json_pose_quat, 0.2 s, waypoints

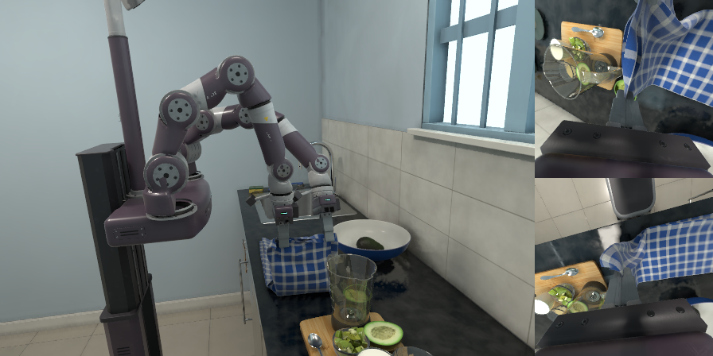R 360 -155 1099, 0 0 -100, 5 100 0, 4. L 498 -152 1097, 0 -43 -90, 0 90 -43, 4. Camera 213 -1038 1513, 12 96 -24, 99 -14 -6
{"right": {"position": [0.360, -0.155, 1.099], "rotation": [0.000, -0.026, -1.000, -0.001], "gripper": 0.004}, "left": {"position": [0.498, -0.152, 1.097], "rotation": [0.002, 0.002, -0.975, 0.223], "gripper": 0.004}}

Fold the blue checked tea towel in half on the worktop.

{"right": {"position": [0.360, -0.148, 1.103], "gripper": 0.000}, "left": {"position": [0.498, -0.146, 1.101], "gripper": 0.000}}
